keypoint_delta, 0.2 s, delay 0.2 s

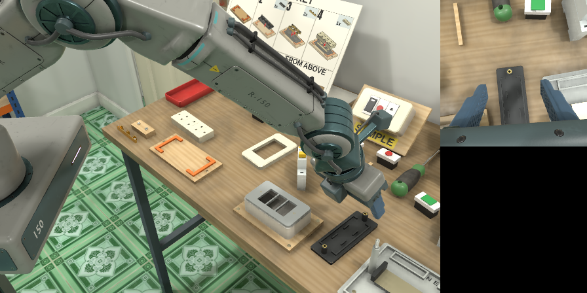R 199 549 531, 37 89 25, 59 -2 -81, 66. Camera 636, -5 61 79, 100 9 0

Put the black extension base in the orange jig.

R499511500499500501499500501
